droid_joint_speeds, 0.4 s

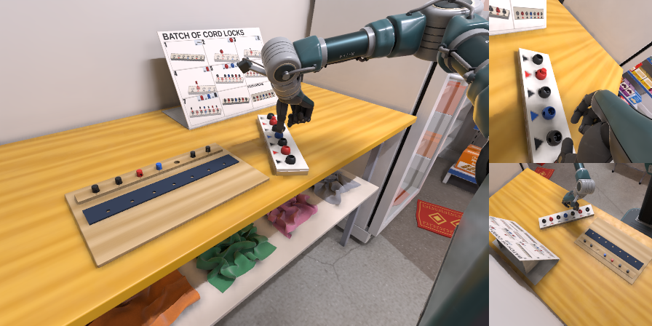R joints 115 54 -120 109 -106 102 -48, 504 -307 63, 0 0 -100, 14 -99 0, 13, tips 18 27 106, 18 66 107, 7 43 74, -10 40 66, -21 39 60. Torso joints 530. Base. Camera 138 249 367, 57 -62 -53, -71 -70 4

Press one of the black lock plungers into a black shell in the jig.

[-0.03, -0.06, 0.02, -0.04, 0.02, 0.00, 0.02, 0.87, 0.000, 0.003, -0.001, 0.000, 0.000, 0.000, 0.000, 0.000, 0.000, 0.000, 0.000, 0.000, 0.000, 0.000, 0.000, 0.000, 0.000, 0.000, 0.000]
